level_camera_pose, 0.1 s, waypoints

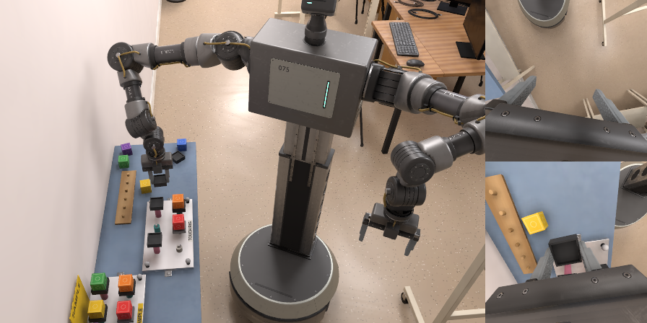R -297 1257 1190, 0 100 0, 99 0 17, 47. L 396 988 710, 0 100 0, 93 0 -38, 110. Base. Camera 1359, 1 70 72, 100 -2 0
R426814548500600500599500517047 L599747428500600500593500462110 B500500500

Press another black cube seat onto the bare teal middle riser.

R426810535500600500598500518037 L599747427 B500500501
